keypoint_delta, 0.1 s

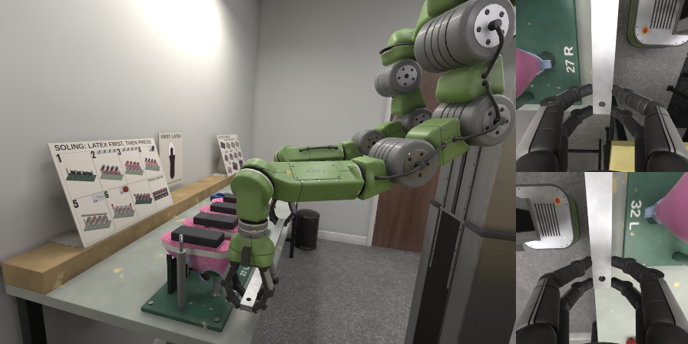R 109 357 885, -1 100 0, -97 -1 25, 22, tips 19 -19 146, 18 19 146, -18 19 146, -18 -19 146. L -1 357 446, 0 100 0, 97 0 -25, 22, tips 18 19 146, 18 -19 146, -18 -19 145, -18 19 146. Base. Camera 1219, 1 18 98, 100 -5 0

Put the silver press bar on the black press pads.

R500438499487500504516501497t500521490i500471485m500470485r500530485 L501439500487499503515499496t500479491i500532485m500530486r500469485 B500500500
